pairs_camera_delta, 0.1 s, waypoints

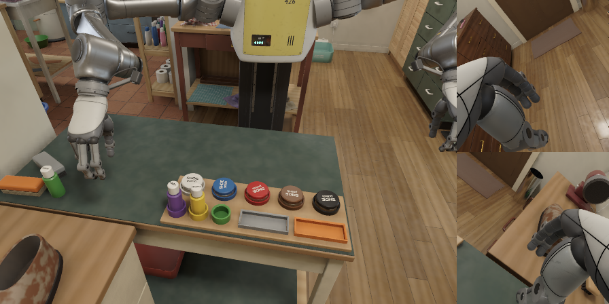R -279 23 660, 0 79 61, -9 61 -79, 59, tips 12 13 134, 25 89 135, 7 89 136, -11 44 71. L 552 -33 764, 0 78 63, -6 -63 78, 42, tips 14 -21 135, 25 -80 135, 7 -80 135, -12 -81 131. Base. Camera 1376, 0 -78 -63

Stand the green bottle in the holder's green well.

R: position x=-29 y=-3 z=+6 rotation rx=+0.0 ry=+0.7 rz=+0.7 grip=+1 thumb thumb_x=+0 thumb_y=+0 thumb_z=+0 index index_x=+0 index_y=+0 index_z=+0 middle middle_x=+0 middle_y=+0 middle_z=+0 ring ring_x=+0 ring_y=+0 ring_z=-1 | L: rotation rx=-0.1 ry=+0.0 rz=-0.1 grip=+1 thumb thumb_x=+0 thumb_y=+0 thumb_z=+0 index index_x=+0 index_y=+1 index_z=+0 middle middle_x=+0 middle_y=+0 middle_z=+0 ring ring_x=+0 ring_y=-1 ring_z=+0 | base forward=+1 left=+0 turn_left=+0.0
